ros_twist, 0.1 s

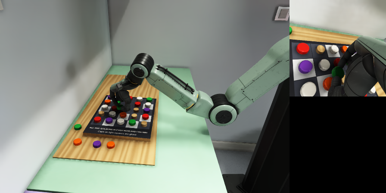R 553 -447 57, 0 0 -100, 18 -98 0, 13, tips 22 33 128, 23 78 130, 8 53 80, -13 50 71. Base. Camera 850 240 527, -46 -75 -48, -85 52 1

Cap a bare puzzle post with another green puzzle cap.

twist: {linear: {x: -0.096, y: -0.049, z: -0.027}, angular: {x: -0.04, y: -0.01, z: -0.18}}
gripper: {position: 0.011}
thumb: {thumb_x: 0.000, thumb_y: 0.000, thumb_z: 0.000}
index: {index_x: 0.000, index_y: 0.000, index_z: 0.000}
middle: {middle_x: 0.000, middle_y: 0.000, middle_z: 0.000}
ring: {ring_x: 0.000, ring_y: 0.000, ring_z: 0.000}
cmd_vel: {linear: {x: 0.000, y: 0.000}, angular: {z: 0.00}}
